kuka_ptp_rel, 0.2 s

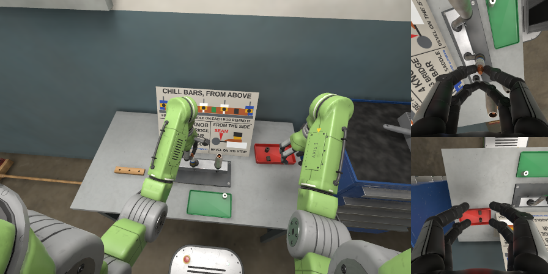R joints 13 -25 89 49 119 149 16, 463 -283 1042, 0 0 -100, -1 100 0, 35, tips 18 -26 146, 18 26 146, -18 26 146, -18 -25 146. L joints -12 -7 51 72 113 156 108, 484 109 984, 0 0 -100, -95 31 0, 9, tips 18 13 146, 18 -11 146, -18 -5 147, -18 6 147. Torso joints 814. Base. Head 5 55. Camera 105 5 1650, 57 5 -82, 9 -100 0

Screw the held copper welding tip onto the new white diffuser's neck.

R: GRIP(35.6)
L: PTP_REL {A1 -0.11, A2 0.17, A3 0.93, A4 -1.72, A5 1.30, A6 -1.45, A7 -6.97}
L: GRIP(0.0)
